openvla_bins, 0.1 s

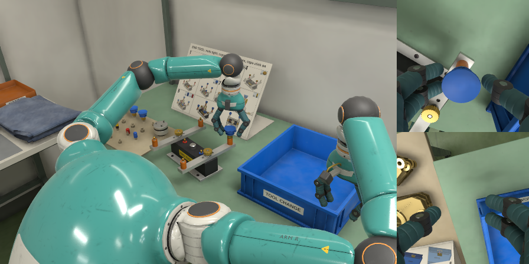R 318 167 835, 5 85 52, -61 -39 69, 51, tips 0 -34 145, 12 34 147, -12 34 147. L 107 -3 1249, 4 84 54, 93 16 -32, 43, tips 0 30 145, 12 -30 147, -12 -29 146. Camera 774, -4 -85 -52

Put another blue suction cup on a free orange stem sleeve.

128 128 128 128 128 128 102 128 128 128 128 128 128 128 128 128 128 128 128 128 128 128 93 128 128 128 128 128 128 128 128 128
